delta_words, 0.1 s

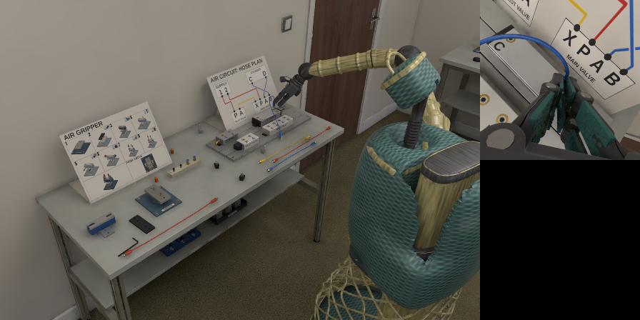R 207 1108 2128, -55 82 16, 26 -1 97, 5. Base. Camera 2029, 0 57 82, 100 0 0

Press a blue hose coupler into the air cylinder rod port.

R down 9 close 5
